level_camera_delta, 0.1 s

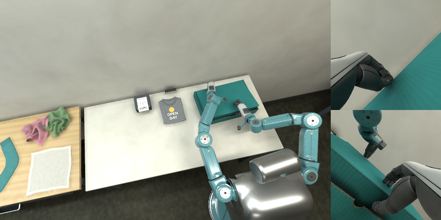R 436 1234 578, -10 88 46, -20 -47 86, 52, tips 16 13 124, 21 80 125, 4 81 125. L 273 1254 761, 2 92 39, 6 39 -92, 0, tips 14 -49 122, 21 -55 127, 4 -52 126. Base. Camera 1344, -5 90 42, 100 5 0

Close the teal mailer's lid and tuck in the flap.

R499501499498499500486t503508499i500499500m500498500 L501511500498500500500t501501501i499508497m500504498 B500500500
